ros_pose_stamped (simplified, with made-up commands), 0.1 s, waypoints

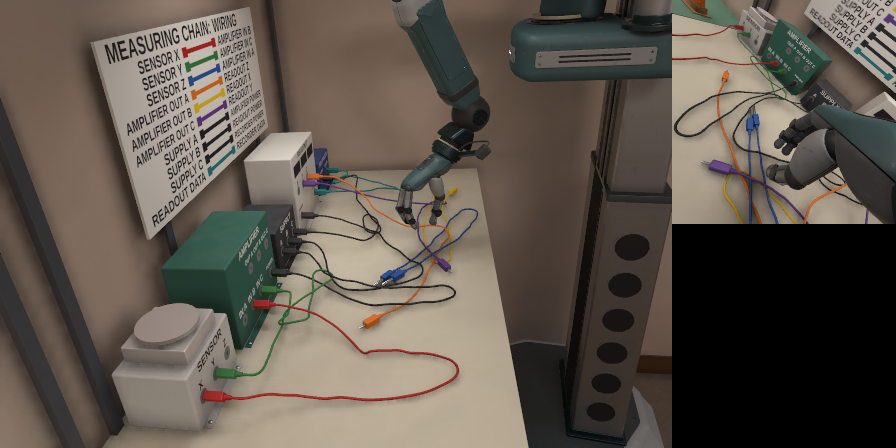R 310 200 88, -6 12 -99, 91 42 0, 25, tips 15 27 124, 23 67 125, 7 67 125. Base. Camera 153 1159 567, 31 -84 -44, -95 -30 -9
pose: {position: {x: 0.3095, y: 0.2002, z: 0.0880}, orientation: {x: -0.537, y: -0.841, z: -0.034, w: 0.056}}
gripper: {position: 0.0246}
thumb: {thumb_x: 0.0148, thumb_y: 0.0271, thumb_z: 0.1241}
index: {index_x: 0.0235, index_y: 0.0666, index_z: 0.1255}
middle: {middle_x: 0.0066, middle_y: 0.0668, middle_z: 0.1251}
base: {forward: 0.0000, left: 0.0000, turn_left: 0.000}

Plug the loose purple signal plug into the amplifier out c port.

pose: {position: {x: 0.2830, y: 0.2172, z: 0.0526}, orientation: {x: -0.502, y: -0.862, z: -0.035, w: 0.059}}
gripper: {position: 0.0250}
thumb: {thumb_x: 0.0147, thumb_y: 0.0269, thumb_z: 0.1241}
index: {index_x: 0.0235, index_y: 0.0668, index_z: 0.1255}
middle: {middle_x: 0.0066, middle_y: 0.0670, middle_z: 0.1252}
base: {forward: 0.0006, left: 0.0000, turn_left: -0.001}
